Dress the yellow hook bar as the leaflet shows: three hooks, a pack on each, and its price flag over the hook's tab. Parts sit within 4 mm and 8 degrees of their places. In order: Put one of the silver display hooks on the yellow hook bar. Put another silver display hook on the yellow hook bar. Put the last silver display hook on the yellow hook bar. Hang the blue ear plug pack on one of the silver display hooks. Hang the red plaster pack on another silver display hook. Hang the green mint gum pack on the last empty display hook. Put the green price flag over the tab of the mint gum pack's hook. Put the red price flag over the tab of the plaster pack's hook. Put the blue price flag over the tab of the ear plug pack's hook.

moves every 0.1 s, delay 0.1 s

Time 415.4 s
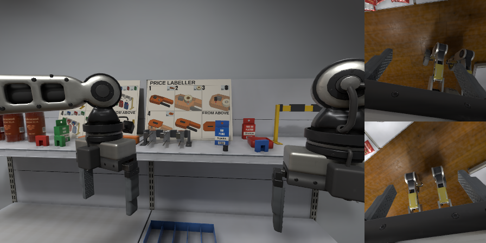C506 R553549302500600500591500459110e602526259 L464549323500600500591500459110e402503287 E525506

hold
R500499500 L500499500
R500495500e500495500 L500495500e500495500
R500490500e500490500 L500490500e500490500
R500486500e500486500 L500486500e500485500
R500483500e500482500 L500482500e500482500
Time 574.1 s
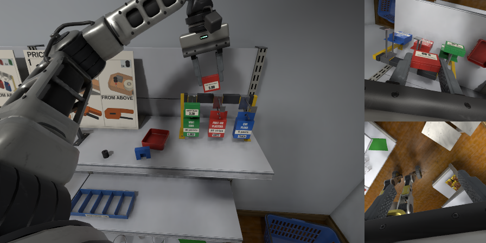C532 R631537232500600500576500435110e613513170 L523535355525597501403524507046e447516336 E541532

L515512492
L508516498499500498500
L503516500500500497500
L500510501
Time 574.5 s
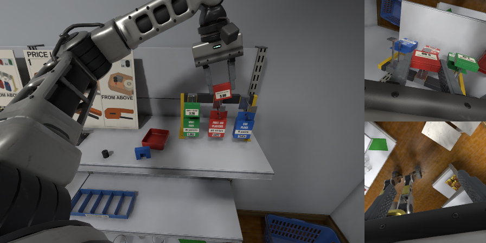C532 R631537232500600500576500435110e613513170 L529540352526596501404526506046e450516337 E541532

L500503500
hold
hold
L500500500
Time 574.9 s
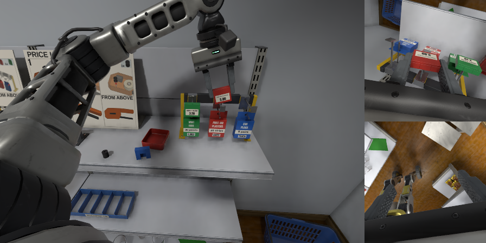C532 R631537232500600500576500435110e613513170 L529542352528596502404528506046e449517337 E541532

L500502500
L500504500
L500505501
L500504502
L500504501
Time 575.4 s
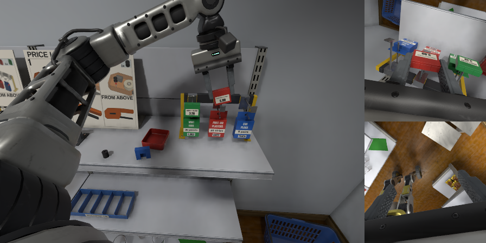C532 R631537232500600500576500435110e613513170 L529543352528596502404528506046e448518337 E541532

L500505501
L500505500
L500504500
L502502499
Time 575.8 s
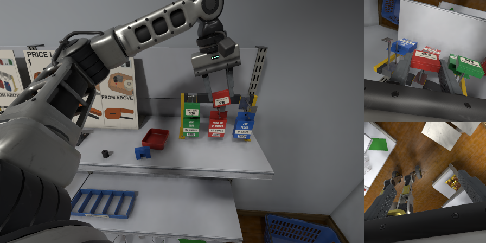C532 R631537232500600500576500435110e613513170 L529545353528596502404528506046e448519337 E541532

L504502500499500501500
L504501500500500505500
L503501500501500509500
L504501500501500511500
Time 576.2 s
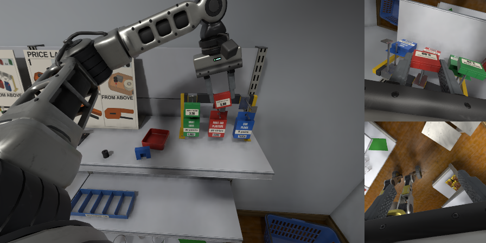C532 R631536232500600500576500435110e613513170 L530546353525597501403525506046e451518337 E541532

L503502500501500511500
L503503500501499510500
L502504501500499509500
L501504501500500508500
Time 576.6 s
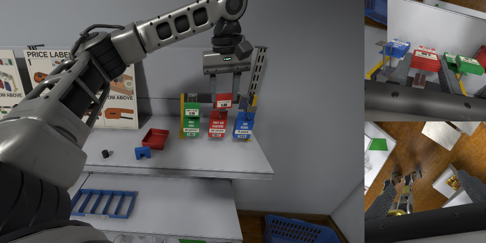C532 R631537232500600500576500435110e613513170 L531547353509600502401509506046e459515337 E541532

L500505502500500506500
L499504502
L499504502
L500505502
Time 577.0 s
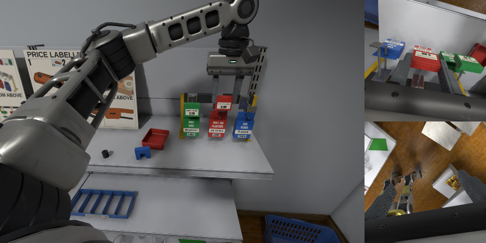C532 R631537232500600500576500435110e613513170 L531549353500600502400500505046e464515337 E541532

L500506502e498499500
L500506502
L500506502501500500500
L501506502
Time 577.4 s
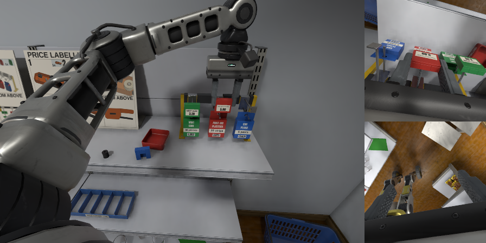C532 R631537232500600500576500435110e613514170 L531551354500600502400500506046e463515338 E541532

L500506502
L500506501
L500506501
L500506501
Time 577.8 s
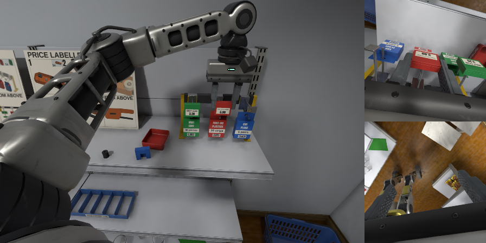C532 R631537232500600500576500435110e613514170 L531553354500600503400500506046e463516338 E541532

L500505500
L500504500
hold
hold
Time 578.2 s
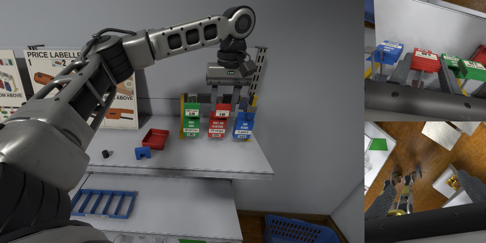C532 R631537232500600500576500435110e613514170 L531555354500600503400500506046e463517338 E541532

L500501500500500500514
L500501500500500500513
hold
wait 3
L500498500
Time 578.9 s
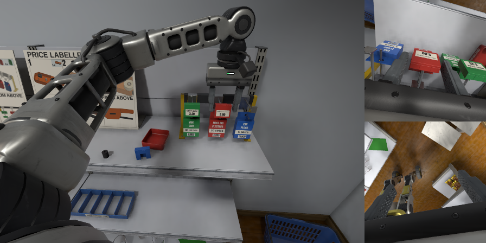C532 R631537232500600500576500435110e613514170 L531555354500600503400500506059e463517338 E541532

L500492500
L500484499
L501477499
L501473500
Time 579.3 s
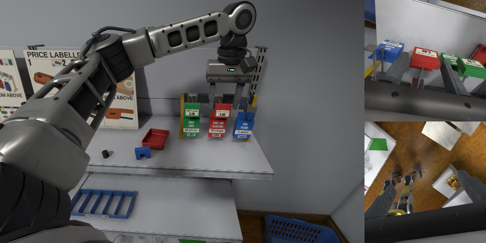C532 R631537232500600500576500435110e613514170 L531552354500600503400500506059e463516337 E541532

L501477500e505486495
L500484500e502486495
L500492500
hold
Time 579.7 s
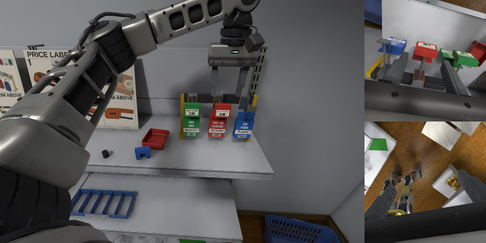C532 R631537232500600500576500435110e613513170 L532543353500600503400500506059e465510336 E541532

hold
hold
L491500492500499500505e488496499
L481501483499498500500e476494498
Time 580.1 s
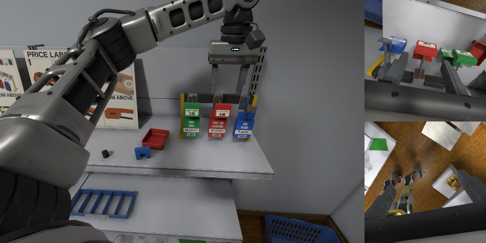C532 R631537232500600500576500435110e613513170 L531542353500600503400500506062e465510335 E541532

L469503477499496500497e465499499
L462507475499495500500e460506499
L457513482499495500500e456512498
L455520491499495501500
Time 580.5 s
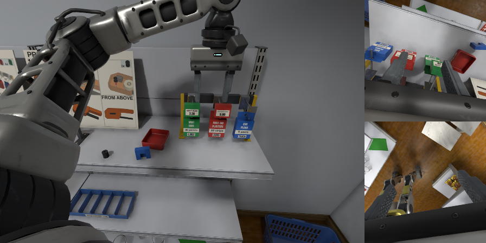C532 R631537232500600500576500435110e613513170 L518544344500600502400500500061e451509335 E541532

L455525497499495501500
L456529500499495500500
L457528501499495500500
L458527501499495500500
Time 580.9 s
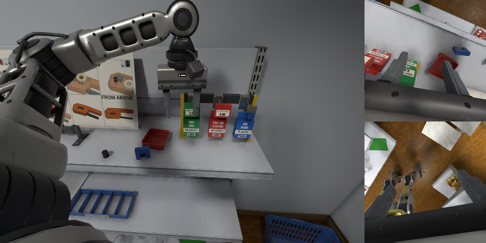C532 R631537232500600500576500435110e613513170 L499555342500600501400500492061e432518332 E541532

L459528501499495501500
L458529502499495501500
L458530502499495500500
L460529502499495500500
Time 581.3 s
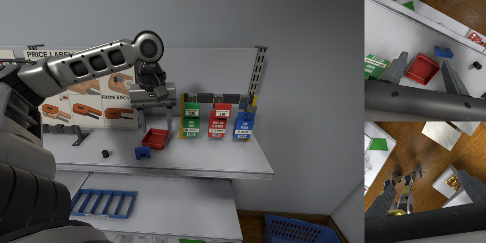C532 R631537232500600500576500435110e613513170 L481567343500600500401500485061e416529325 E541532

L469523501
L479515501500498501500
L490507501
hold
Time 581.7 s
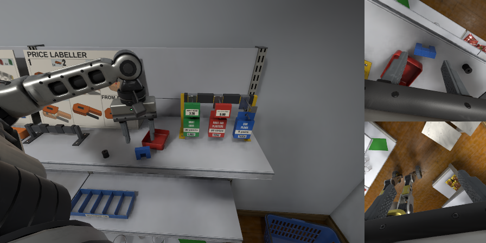C532 R631537232500600500576500435110e613513170 L469576343500600499402500480061e405536315 E541532

hold
L501507501
L502515502
L502521502500500499500
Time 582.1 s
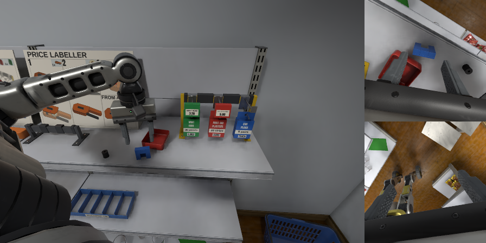C532 R631537232500600500576500435110e613513170 L469578344499600499402499480061e405536315 E541532

L502522501
L501519500
L500514500
L500509500
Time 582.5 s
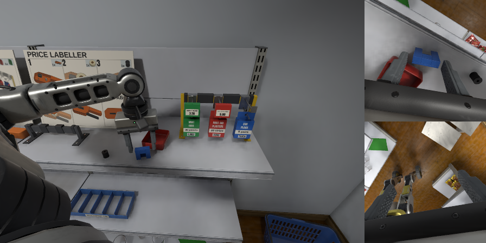C532 R631537232500600500576500435110e613513170 L470587344500600499402500480061e404537314 E541532

L500505500
L500502500
hold
hold
L500500500501500500480
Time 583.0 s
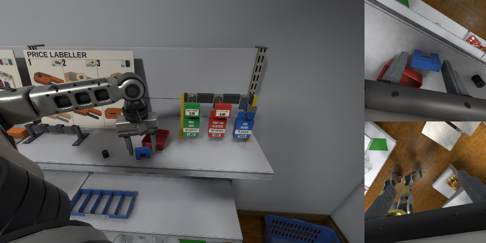C532 R631537232500600500576500435110e613513170 L470589344500600500402500480061e404537314 E541532

hold
L500500500500500500500
hold
hold
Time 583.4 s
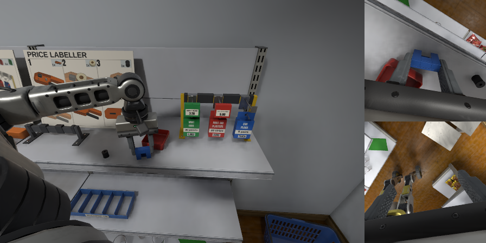C532 R631537232500600500576500435110e613513170 L470589344500600500402500480046e404537314 E541532

L500500500500500500493
L500500500500500500504
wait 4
L500486501
L500471500500498500500
L506462498499491501500
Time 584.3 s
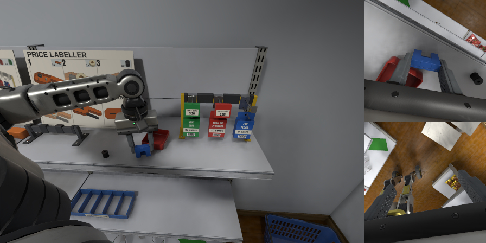C532 R631537232500600500576500435110e613513170 L470585344501600500402501480046e404537314 E541532

L513460496498482501500
L524460495497471502500
L532462494496462502500
L536463495496458502500e532476524
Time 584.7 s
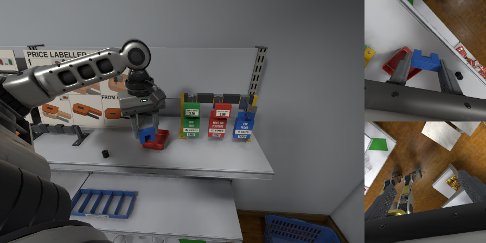C532 R631537232500600500576500435110e613513170 L477568343499600497414498449046e410533320 E541532

L536463495496457501500e533474520
L536463495497457502500e534473517
L537465495496457502500e534475514
L538467496496457501500e533475510
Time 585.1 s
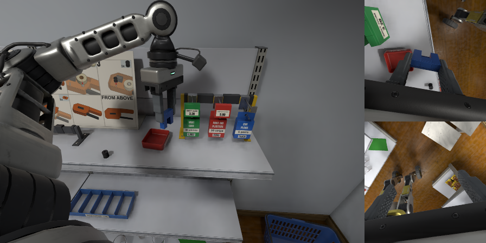C532 R631537232500600500576500435110e613514170 L493552340500600491460492409046e424523329 E541532

L539471496496457500500e532477507
L541475498497457500500e532478505
L544478501497457499500e532479503
L546483504497457498500e532481502
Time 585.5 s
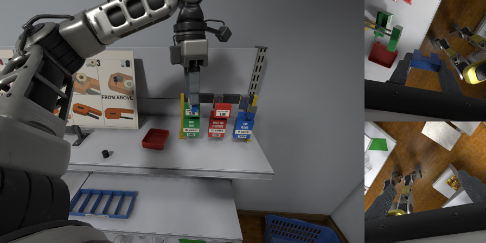C532 R631537232500600500576500435110e613514170 L510540339506599488522487403046e439512333 E541532

L546488507497457498500e531484500
L548494510497457497500e532488500
L550497513498457497500e533489498
L550499516498457497500e535489497
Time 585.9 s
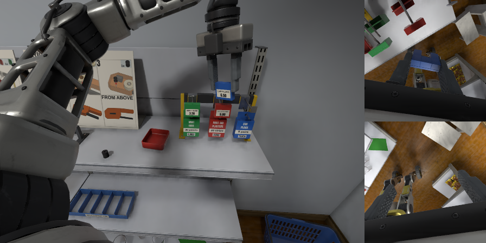C532 R631537232500600500576500435110e613514170 L530535343516598490575481436046e453505333 E541532

L548500517499458496500e535491496
L540505515499465496500e528496496
L530511512499474496500e519500498
L517518509499486496500
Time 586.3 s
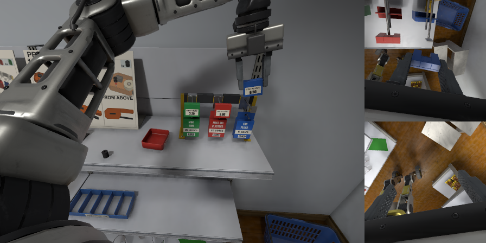C532 R631537232500600500576500435110e613513170 L549536349524597499596476486046e467501331 E541532

L507521506500495497500
L501515503500499498500
hold
hold
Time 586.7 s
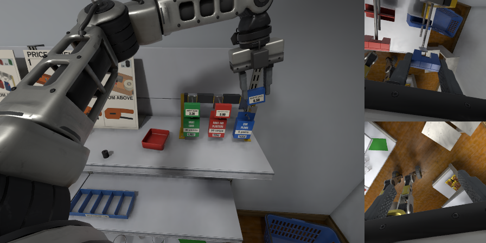C532 R631537232500600500576500435110e613514170 L552543351527596500596473494046e469504333 E541532

hold
L500501500
L499502500
L499503500
L499504500501501500500
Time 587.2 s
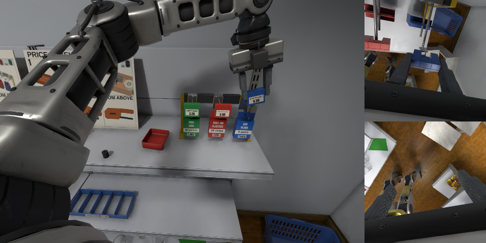C532 R631537232500600500576500435110e613514170 L552543351527596500596473494046e468504333 E541532

L498505500
L498505500
L500505500
L503503500
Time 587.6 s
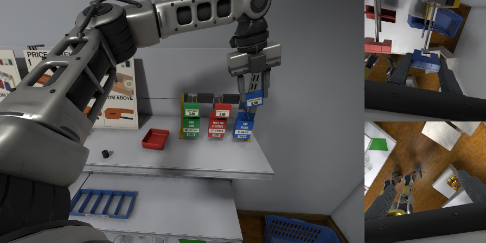C532 R631537232500600500576500435110e613514170 L551545351527596501596473493046e467505333 E541532

L505501500500500501500
L504500500500500504500
L503500500500500509500
L503501500501499511500
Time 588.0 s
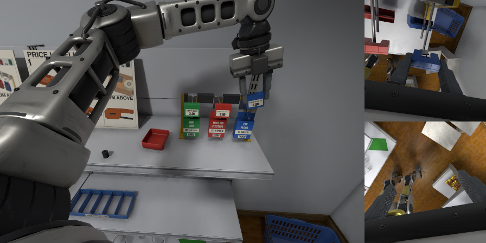C532 R631537232500600500576500435110e613514170 L553546351525597501597475493046e470505333 E541532

L504502500501499511500
L503502501501500510500
L502503502501500510500
L501504502501500508500
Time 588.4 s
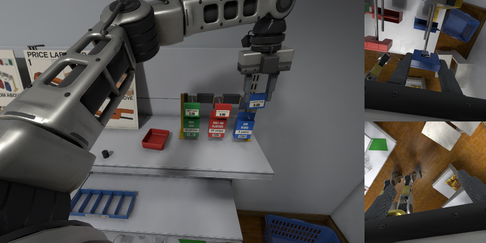C532 R631537232500600500576500435110e613514170 L554546351509600502599491493046e481504330 E541532

L500504501500500505500
L499504501500500503500
L499505502
L499506503
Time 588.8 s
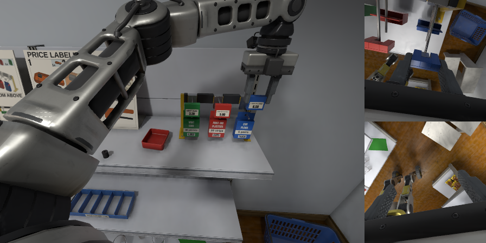C532 R631537232500600500576500435110e613514170 L554548351500600502600500493046e486504328 E541532

L500506503
L500507503
L500507503
L500507503
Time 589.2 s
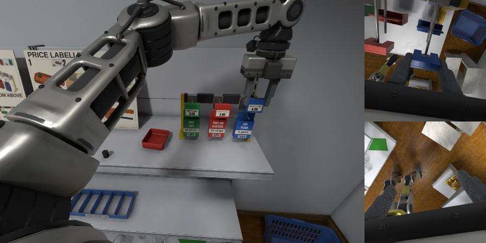C532 R631537232500600500576500435110e613514170 L554550352500600502600501493046e486505329 E541532

L500507502
L499507502e497498500
L499506502e497498500
L499504501
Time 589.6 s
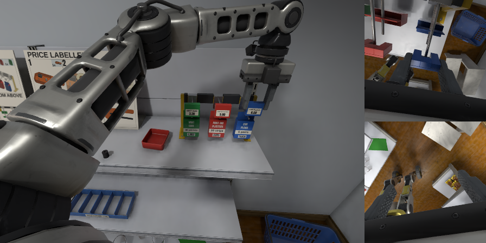C532 R631537232500600500576500435110e613514170 L554553352499600502600501493046e486506329 E541532

L499505501
hold
hold
hold
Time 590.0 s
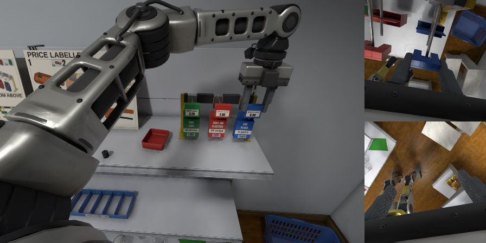C532 R631537232500600500576500435110e613514170 L554555352500600502600500493046e485506330 E541532

hold
L500501501
hold
hold
L500501501
hold
hold
L500501501501500500514
L500501501501500500513
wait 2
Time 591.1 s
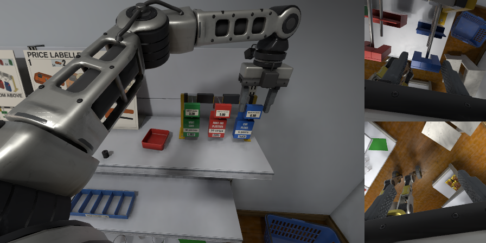C532 R631537232500600500576500435110e613514170 L554555352500600503600501494059e485506330 E541532

L501493499
L501481499
L501469494
L501461487
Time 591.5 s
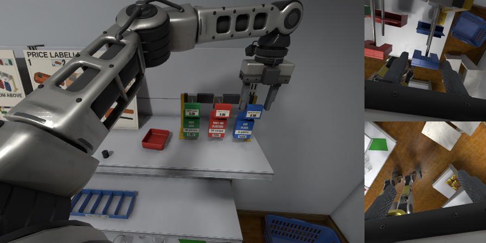C532 R631537232500600500576500435110e613514170 L554551352500600503600500493059e485505329 E541532

L500461476500500500540
L499466466499500500540e497479488
L498473466499500500534
L498480473500500500500
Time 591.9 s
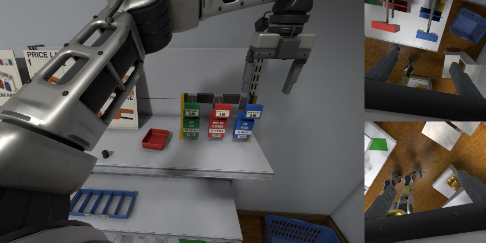C532 R631537232500600500576500435110e613514170 L554536342500600503600500493099e485497325 E541532

L499489483
L500496493
hold
L500500500
